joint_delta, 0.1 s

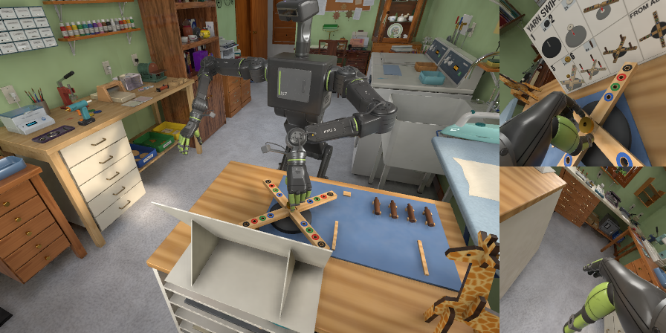R joints 63 91 -92 117 -134 34 -130, 396 -415 862, 0 0 -100, 100 0 0, 96, tips 15 -12 123, 21 106 124, 4 106 125, -13 107 122, -28 104 102. L joints 82 39 -94 91 46 -79 91, 584 228 916, 0 0 -100, -85 -53 0, 21, tips 16 -22 124, 15 -72 126, 7 -44 70, -10 -40 62, -22 -41 56. Torso joints 441. Base. Camera 1193 465 1503, -69 -46 -56, -54 84 -3

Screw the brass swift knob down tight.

Rt500500500 L500500500500500500500480t502489498i500511498m500500500l500500500 B500500500
